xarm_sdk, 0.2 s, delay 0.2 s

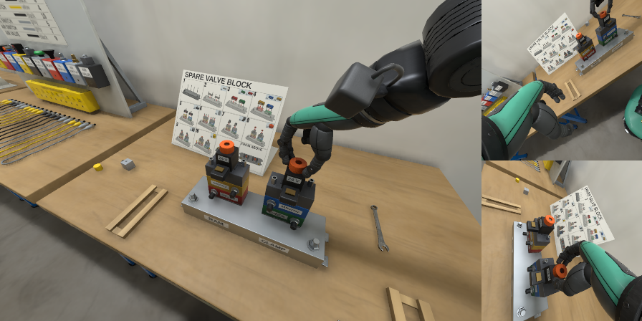R 405 -149 223, 0 -2 -100, 92 40 -1, 30, tips 15 25 124, 24 69 125, 6 71 126, -10 41 57, -22 42 51. L 269 329 303, -1 0 -100, -86 50 1, 55, tips 15 -12 124, 24 -81 125, 6 -82 126, -9 -40 66, -22 -39 59. Base. Camera 184 -11 428, 76 -10 -65, -11 -99 2
right.set_servo_cartesian([405.1, -149.0, 222.6, -179.3, 1.1, 113.5])
right.set_gripper_position(267)
right.move_thumb(14.9, 25.0, 124.2)
right.move_index(24.1, 68.9, 125.3)
right.move_middle(6.4, 71.4, 126.1)
right.move_ring(-10.0, 41.1, 57.0)
right.move_little(-21.9, 41.7, 51.0)
left.set_servo_cartesian([268.9, 328.8, 303.1, 179.6, -0.2, -120.3])
left.set_gripper_position(483)
left.move_thumb(14.9, -11.8, 124.2)
left.move_index(23.6, -80.8, 125.1)
left.move_middle(5.9, -81.7, 125.5)
left.move_ring(-9.4, -39.8, 65.8)
left.move_little(-21.6, -39.3, 59.1)
base.move(0.0, 0.0, 0.0)

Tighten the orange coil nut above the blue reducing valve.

right.set_servo_cartesian([405.7, -150.9, 223.3, -180.0, 0.4, 165.0])
right.set_gripper_position(398)
right.move_thumb(14.9, 17.3, 124.2)
right.move_index(24.1, 77.1, 125.3)
right.move_middle(6.4, 77.1, 125.1)
right.move_ring(-9.9, 41.0, 64.1)
right.move_little(-21.0, 39.7, 55.9)
left.set_servo_cartesian([268.8, 329.3, 302.7, 179.6, -0.2, -120.3])
left.move_thumb(14.8, -11.4, 124.2)
left.move_index(23.6, -81.4, 125.1)
left.move_middle(6.0, -82.1, 125.5)
left.move_ring(-9.4, -39.9, 65.3)
left.move_little(-21.5, -39.3, 59.1)
base.move(0.0, -0.1, 0.0)
